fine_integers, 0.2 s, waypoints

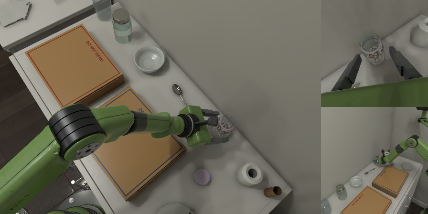R 377 -520 52, 30 -78 -56, -93 -35 0, 77. Camera 90 -343 758, 42 2 -91, 13 -99 4
37733,-52005,5202,19604,-13538,10458,7680

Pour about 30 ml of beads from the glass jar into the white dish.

38413,-53494,4157,19605,-13530,10466,7397
